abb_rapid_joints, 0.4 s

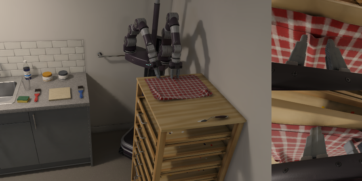R joints -54 31 12 83 21 25 -35, 367 288 397, 17 48 -86, -95 31 -1, 0. L joints 41 -1 15 123 -1 32 5, 302 400 402, 13 12 -98, -71 70 -1, 39. Torso joints 982. Camera 1979 1026 1334, -74 -43 -52, -53 85 5
T_ROB_R: MoveAbsJ [-53.7,31.3,12.0,83.2,20.8,25.4,-35.0], vmax, fine, tool0;
T_ROB_R: g_MoveTo 0.0;
T_ROB_L: MoveAbsJ [40.7,-0.6,14.9,123.2,-0.6,32.0,5.1], vmax, fine, tool0;
T_ROB_L: g_MoveTo 39.0;
Set_torso [982.0];

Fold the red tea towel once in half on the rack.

T_ROB_R: MoveAbsJ [-53.8,31.6,12.0,83.0,20.7,25.4,-34.8], vmax, fine, tool0;
T_ROB_R: g_MoveTo 0.4;
T_ROB_L: MoveAbsJ [40.6,-0.3,14.9,122.9,-0.6,32.1,5.2], vmax, fine, tool0;
